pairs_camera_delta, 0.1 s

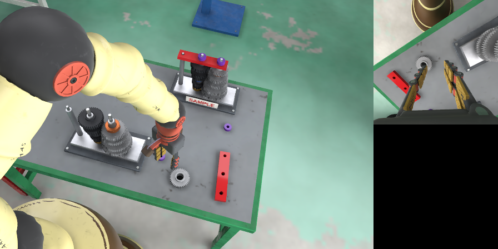R -67 117 969, -8 53 84, -74 -60 31, 49. Base. Camera 1007, 7 -53 -85

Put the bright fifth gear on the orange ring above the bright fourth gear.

position x=+28 y=+29 z=+21 rotation rx=-0.3 ry=+2.1 rz=+2.5 | base forward=+0 left=+0 turn_left=+0.0
